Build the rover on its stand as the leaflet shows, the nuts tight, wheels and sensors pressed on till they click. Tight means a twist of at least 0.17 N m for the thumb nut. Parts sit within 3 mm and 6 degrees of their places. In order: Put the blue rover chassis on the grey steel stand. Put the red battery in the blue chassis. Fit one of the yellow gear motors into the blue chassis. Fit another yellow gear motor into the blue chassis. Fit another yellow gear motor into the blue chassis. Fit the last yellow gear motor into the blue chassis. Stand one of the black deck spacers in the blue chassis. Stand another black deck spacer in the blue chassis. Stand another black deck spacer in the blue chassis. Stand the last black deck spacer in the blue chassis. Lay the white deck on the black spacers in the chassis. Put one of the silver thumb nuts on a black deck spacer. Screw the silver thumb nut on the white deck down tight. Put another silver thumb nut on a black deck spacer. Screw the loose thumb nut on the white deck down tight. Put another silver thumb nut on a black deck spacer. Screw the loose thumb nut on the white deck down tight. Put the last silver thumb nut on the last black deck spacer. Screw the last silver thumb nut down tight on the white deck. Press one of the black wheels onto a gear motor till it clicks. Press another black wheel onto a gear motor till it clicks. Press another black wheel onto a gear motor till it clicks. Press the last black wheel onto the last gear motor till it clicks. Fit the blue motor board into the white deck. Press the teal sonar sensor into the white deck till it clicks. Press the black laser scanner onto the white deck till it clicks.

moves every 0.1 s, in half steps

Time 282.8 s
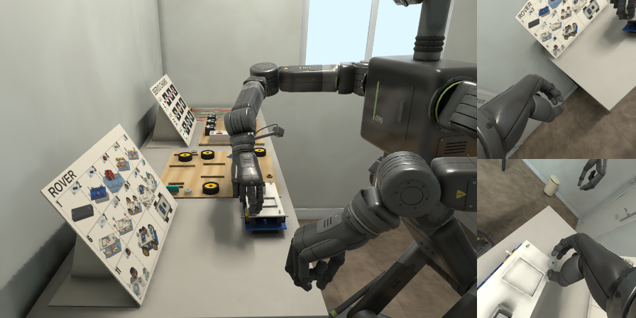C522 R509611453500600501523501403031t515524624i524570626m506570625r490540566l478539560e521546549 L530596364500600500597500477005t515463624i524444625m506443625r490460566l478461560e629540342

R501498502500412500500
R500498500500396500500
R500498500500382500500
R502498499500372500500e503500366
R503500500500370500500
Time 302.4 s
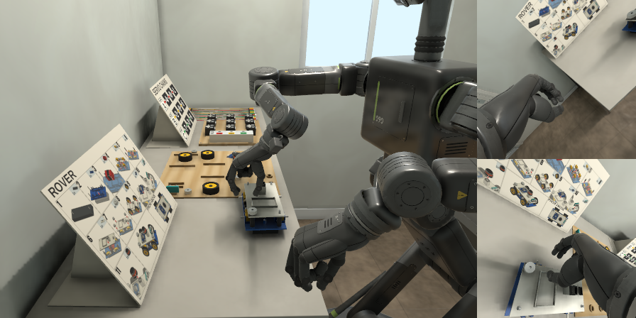C522 R504606466500600500403500523036t515521624i524572626m507572625r490539564l478539557e520547536 L530596364500600500597500477005t515463624i524444625m506443625r490460566l478461560e629540342

R452502631500496500500e516482629
R452504631500496500500r500501501
R452508631500496500500r500501501l501500501
R452506628500496500500
R452508631500496500500e556492616
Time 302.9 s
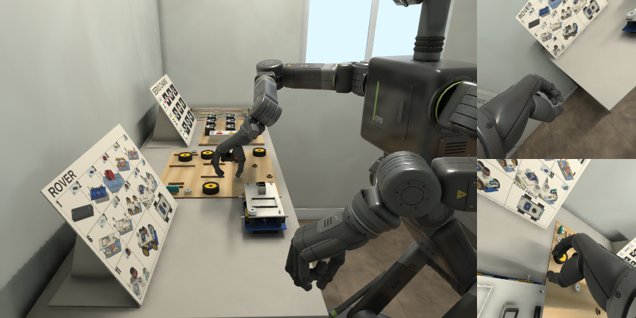C522 R491608499500600500402500519036t515521624i524572626m507572625r490540566l479539559e528545568 L531596364500600500597500477005t515463624i524444625m506443625r490460566l478461560e630540342

R452510631500496500500e560490600
R450510629500496500500e564494592
R450510632500496500500e566500583
R450512632500496500500e566502573
R452512631500494500500e563498562 Le500502500
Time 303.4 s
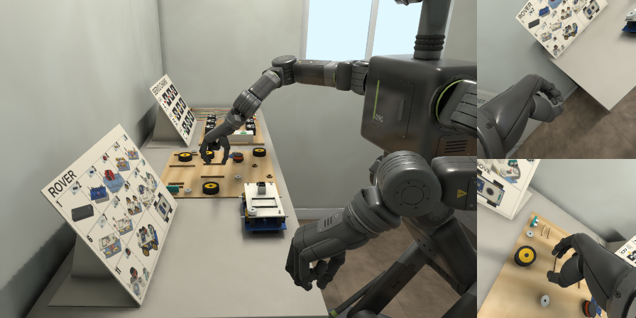C522 R480610528501600500401501516036t515521624i524572626m507572625r490540566l479539560e544544591 L531596364500600500597500477005t515463624i524444625m506443625r490460566l478461560e630539342

R450512629e553498550
R450514629500496503500e550502542
R449510627500496503500e543504533
R450512629500496500500e534498524
R452516628500496500500e517502512
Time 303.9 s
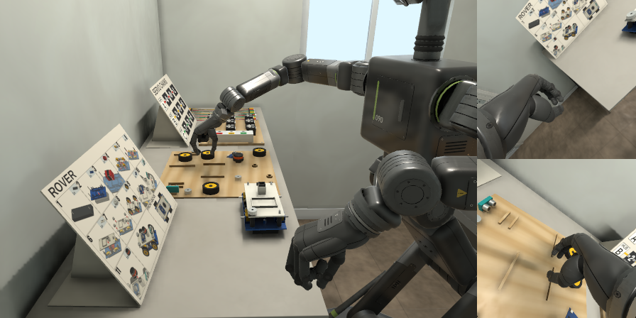C522 R467615563501600500401501512036t515521624i524572626m507572625r490540566l479539560e555544600 L531596364500600500597500477005t515463624i524444625m506443625r490460566l478461560e630540342

R450514629501496502500e510504507
R450514629501496502500e500508500
R450518629500496500500e484510489
R455520618501496502500
R460520602
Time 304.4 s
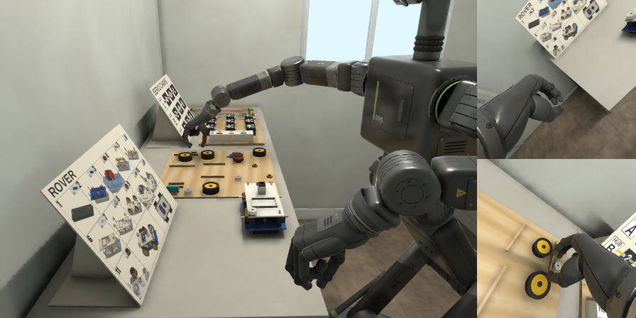C522 R455619594500600500400500508036t515521624i524572626m507572625r490540566l479539560e554546599 L531595364500600500597500477005t515463624i524444625m506443625r490460566l478461560e630540342

R472518572501498502500
R487510535
R497502510
hold
hold
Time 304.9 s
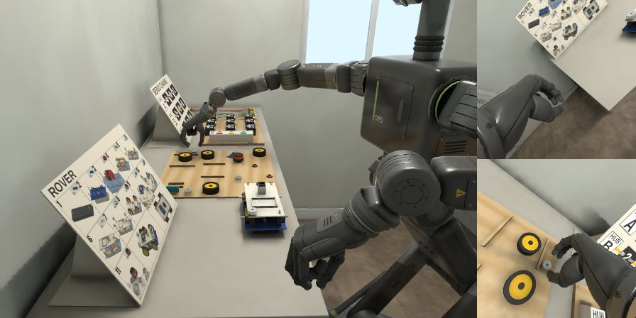C522 R452621601500600500400500508036t515521624i524572626m507572625r490540566l479539560e550549597 L531596364500600500597500477005t515463624i524444625m506443625r490460566l478461560e630540342

hold
hold
hold
R499498498
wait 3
R503514498
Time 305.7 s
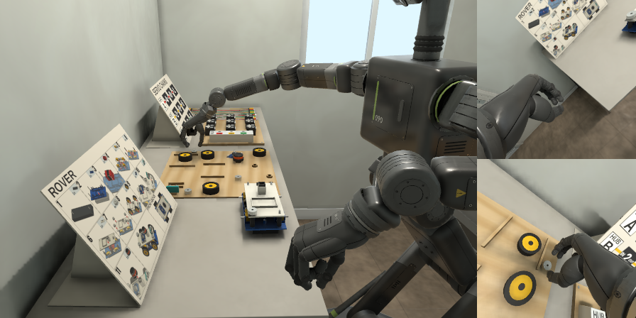C522 R452621601500600500400500508036t515521624i524572626m507572625r490540566l479539560e550549596 L531596364500600500597500477005t515463624i524444625m506443625r490460566l478461560e630540342

R505530494t500502500i500497500m500498500
R504538495t500505500i500494500m500496500
R500528497
R500516500t500504500i500494500m500496500
R502504499t500503500i500494500m500496500
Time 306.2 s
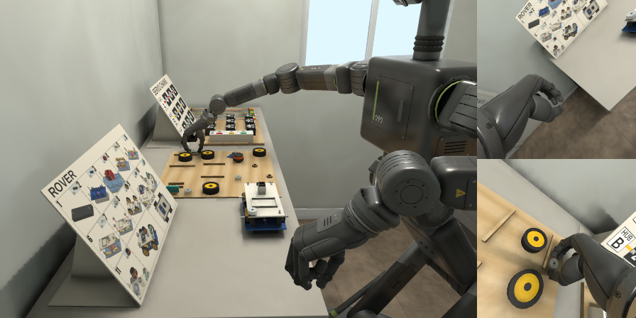C522 R452628600500600500400500508027t515526624i524567626m507569625r490540566l479539560e549552595 L530596364500600500597500477005t515463624i524444625m506443625r490460566l478461560e630540342

Rt500503500i500494499m500496500
Rt500504500i500494499m500496500
Rt500504500i500495500m500496500
Rt500499500i500501500m500496500
Rm500496500
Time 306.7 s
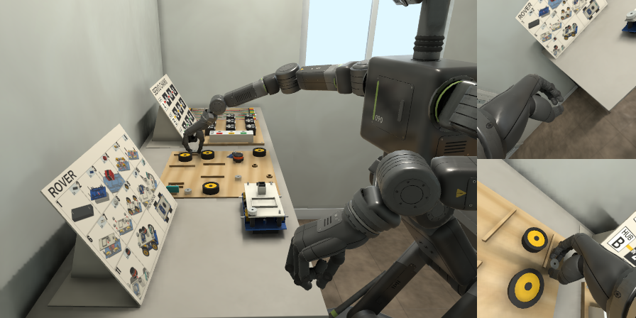C522 R452628600500600500400500508019t514528625i524561626m507562625r490540566l479539560e549552595 L531596364500600500597500477005t515463624i524444625m506443625r490460566l478461560e630540342

R500496500t501504499i499497499m499500500
R500484500t501510498i499494499m500499499r500500498l500500499
R500474500r500500497l500500497
R502476499t501509498m500498499
Ri499494498m500497499r500500497l501500497
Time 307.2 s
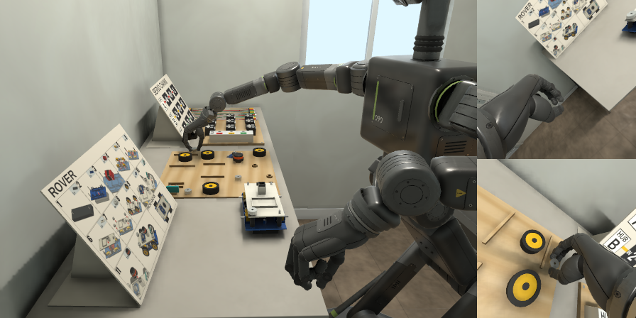C522 R452625600500600500400500508017t514529624i524560626m506562625r490540564l479539557e550551596 L531596364500600500597500477005t515463624i524444625m506443625r490460566l478461560e630540342

Rt501509498r500500497
Rr500500497l501501498
Rr500500497l500500498
R505488491500488500500l500500498
R514468476500466500500t502510498m499496499r500501497l500500498
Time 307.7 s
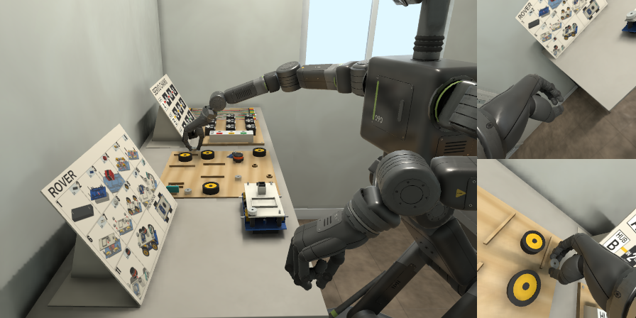C522 R452624600500600500400500505016t514529624i524560625m507562625r490540559l479540554e550551596 L530596364500600500597500477005t515463624i524444625m506443625r490460566l478461560e630540342

R524452456500446500500i499494498l500501498
R535450438500430500500t502511497m500496498
R541458423497422500500t502512497i498493498m500496498r499501499l500501499e515492513
R543466419497418500500l500501499e506494505
R542470420497416500500r500501499e495498496
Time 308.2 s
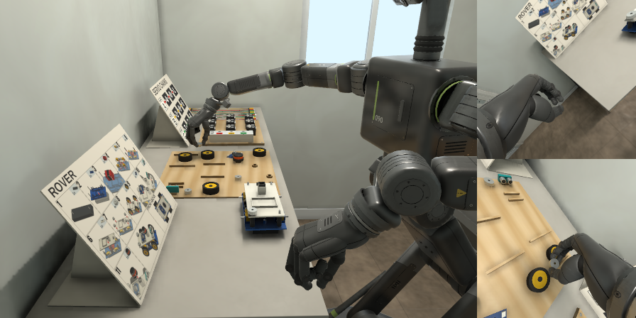C522 R460614585500600500413500450016t514530624i524560626m506562625r490541557l478541551e555549600 L531596364500600500597500477005t515463624i524444625m506443625r490460566l478461560e630540342

R541476423499416498500i499492498r500501499
R540480424499416498500
R539480427500418500500
R539482427499418498500
R538484428499418498500
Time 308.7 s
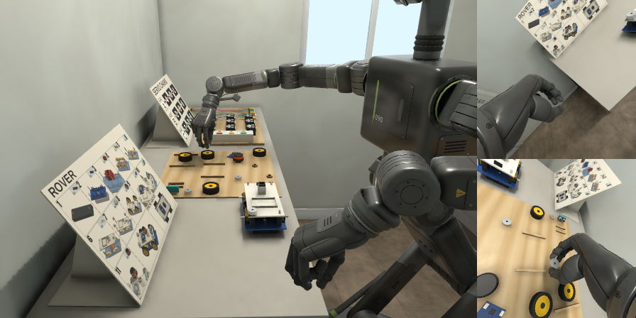C522 R470609566500600500467500406016t514530624i524560626m506562625r490542556l478541551e550550597 L531596364500600500597500477005t515463624i524444625m506443625r490460566l478461560e630539342

R538486428499416498500e455498461
R536486429499418498500
R536486432499418498500
R537486431499416498500
R537488431500418500500
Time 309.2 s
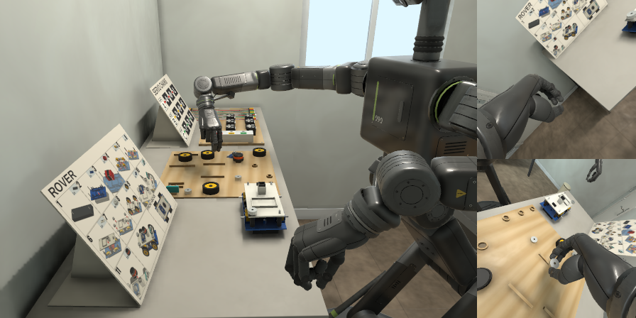C522 R479606549500600499537499407016t514530624i524560626m506562625r490542556l478541551e540550587 L530596364500600500597500477005t515463624i524444625m506443625r490460566l478461560e630540342

R537488431500418500500e461496449
R537490431502418499500e460490445
R537490431502418499500e462492444
R539492429500418500500e464496444
R539492429500418500500e470498445
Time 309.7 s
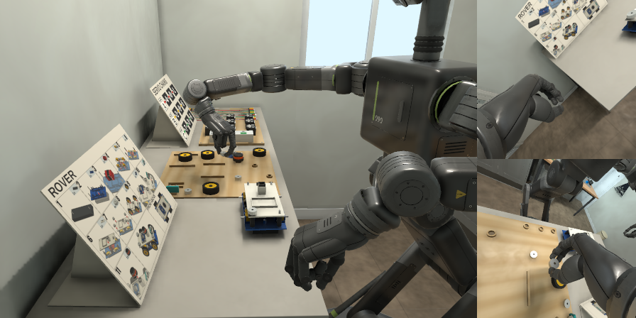C522 R487604533500600500585500448016t514530624i524560626m506562625r490542556l478541551e531549574 L530596364500600500597500477005t515463624i524444625m506443625r490460566l478461560e630540342

R539494427500418500500e469490440
R541496425500420500500e470470438
R543496424500420500500e470454432
R543496424500420500500t502511497i498492497r500501500e473450425
R545502420500418500500e477470424
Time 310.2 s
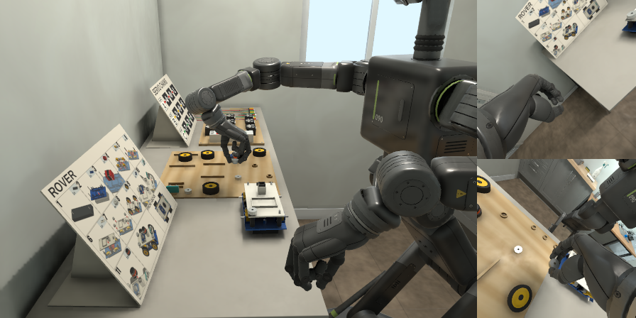C522 R498603512500600500597500523016t514530624i524560626m506562625r490542556l478541551e524541558 L530596364500600500597500477005t515463624i524444625m506443625r490460566l478461560e630539342

R545508417500420500500e481476419
R543518424499426498500e486482423
R535524440499436498500e490490432
R523524464500456500500
R512516486500478500500
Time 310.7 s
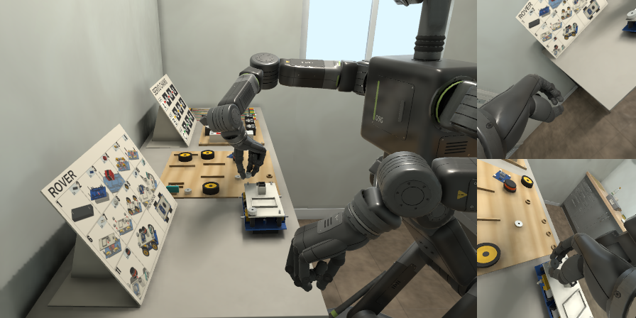C522 R506607496501600500571500571016t514529624i524559626m506561625r490543556l478541551e520538541 L530596364500600500597500477005t515463624i524444625m506443625r490460566l478461560e630539342

hold
hold
hold
hold
hold
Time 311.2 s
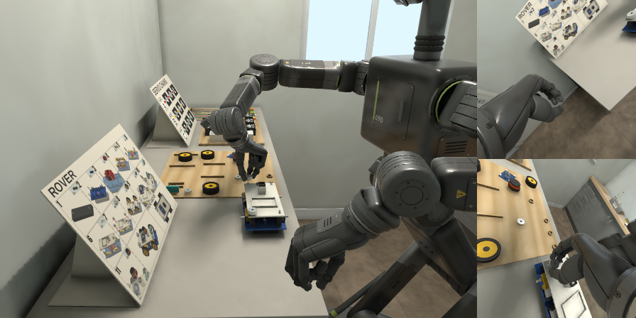C522 R507609495501600500567500575016t514529624i524559626m506561625r490543556l478541551e520538540 L530596364500600500597500477005t515463624i524444625m506443625r490460566l478461560e630540342

hold
R501498504
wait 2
R502498503
hold
Ri498491497m500497499
R502502503500500503500
